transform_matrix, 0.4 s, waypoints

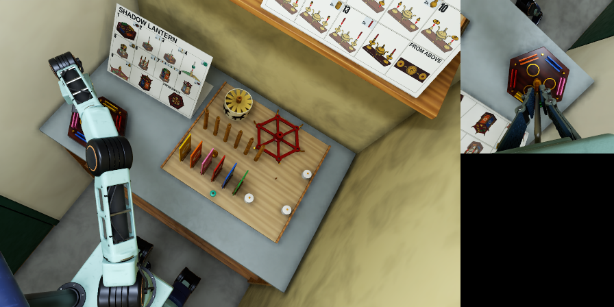R 438 502 142, -1 0 -100, -82 57 0, 14. Base. Camera 153 -121 1321, 34 8 -93, 52 -84 12
matrix: -0.568 -0.823 -0.007 0.438 -0.823 0.568 -0.004 0.502 0.007 0.004 -1.000 0.142; gripper: 0.014
base: 0.000 0.000 0.000

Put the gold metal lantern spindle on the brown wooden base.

matrix: -0.569 -0.822 -0.008 0.438 -0.822 0.569 -0.003 0.503 0.007 0.004 -1.000 0.140; gripper: 0.000
base: -0.001 0.001 0.001
